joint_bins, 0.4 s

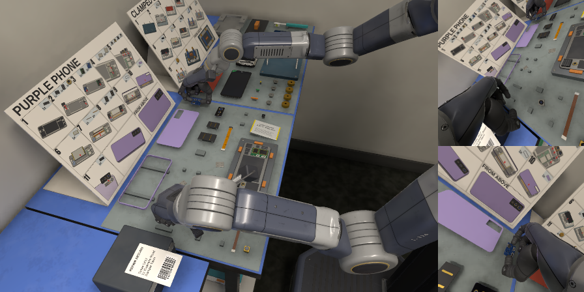R joints 27 53 -57 54 30 -55 20, 680 -220 15, 0 0 -100, 100 0 0, 15, tips 17 25 107, 18 66 108, 6 44 65, -10 41 58, -21 41 53. L joints 2 27 17 91 21 -92 -46, 530 231 68, 1 0 -100, -84 54 0, 15, tips 17 -26 106, 17 -68 108, 7 -44 74, -10 -40 66, -22 -39 59. Torso joints 580. Base. Camera 346 537 636, 23 -67 -71, -95 -30 -3

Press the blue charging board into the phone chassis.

128 129 128 129 128 127 128 0 128 128 128 128 128 128 128 129 128 127 129 127 128 128 128 128 128 128 128 128 128 128 40 128 128 128 128 128 128 128 128 128 128 128 128 128 128 128 128 128 128 128
